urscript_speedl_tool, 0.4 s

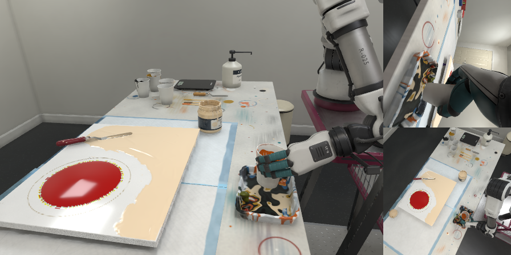R 179 368 565, -54 50 67, -78 0 -63, 53, tips 16 12 124, 21 79 125, 4 81 125, -13 82 122. Camera 1230, -2 42 91, 100 4 0

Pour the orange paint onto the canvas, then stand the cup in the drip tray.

speedl(in_tool([0.053, -0.005, 0.034, 0.00, 0.05, 0.00]), a=5)
rq_move(153)
set_thumb([0.000, 0.000, 0.000])
set_index([0.000, 0.000, 0.000])
set_middle([0.000, 0.000, 0.000])
set_ring([0.000, 0.000, 0.000])
